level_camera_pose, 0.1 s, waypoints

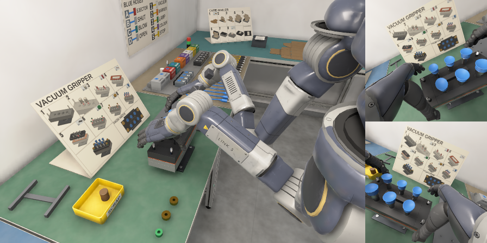R 4 472 728, -15 95 -29, -94 -4 33, 96, tips 15 -19 119, 21 112 120, 4 112 122, -12 113 118, -28 110 98. L -57 477 556, 8 97 23, 95 0 -32, 96, tips 16 18 119, 21 -112 121, 4 -112 122, -13 -113 118, -28 -110 98. Base. Camera 1411, 0 57 82, 100 0 0
R501618432485595471406496533096t500500500i500500500m500500500r500500500l500500500 L486619389508597523595500468096t500500500i500500500m500500500r500500500l500500500 B500500500

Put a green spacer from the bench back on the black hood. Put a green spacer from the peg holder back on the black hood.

R504613440486595472406496533095t500499499l500499500 L483614381508597524595500468096t500501500i500500499r500499500
